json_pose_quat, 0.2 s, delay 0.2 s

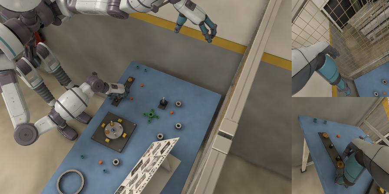R 578 81 7, 1 3 -100, 71 71 3, 21, tips 24 29 133, 25 87 135, 8 54 92. L 952 189 669, 7 17 -98, -98 -15 -10, 119, tips 21 14 152, 30 -130 154, 6 -130 154. Camera 1253 -597 1458, -31 45 -84, 83 56 -1
{"right": {"position": [0.578, 0.081, 0.007], "rotation": [0.001, 0.383, 0.924, 0.017], "gripper": 0.021, "thumb": [0.024, 0.029, 0.133], "index": [0.025, 0.087, 0.135], "middle": [0.008, 0.054, 0.092]}, "left": {"position": [0.952, 0.189, 0.669], "rotation": [0.089, -0.757, 0.647, 0.028], "gripper": 0.119, "thumb": [0.021, 0.014, 0.152], "index": [0.030, -0.130, 0.154], "middle": [0.006, -0.130, 0.154]}}

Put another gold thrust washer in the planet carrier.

{"right": {"position": [0.578, 0.081, 0.003], "gripper": 0.022, "index": [0.025, 0.088, 0.135]}, "left": {"position": [0.952, 0.189, 0.668]}}
